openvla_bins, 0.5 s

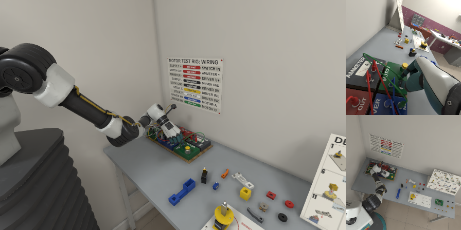R 44 153 916, 38 83 41, 48 20 -85, 1, tips 14 35 125, 16 57 127, 6 45 63, -10 42 56, -22 42 51. Base. Camera 580, -7 -91 -41

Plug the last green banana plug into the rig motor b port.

125 124 123 154 114 70 0 128 128 128 128 128 128 128 128 128 128 128 128 128 128 128 128 128 128
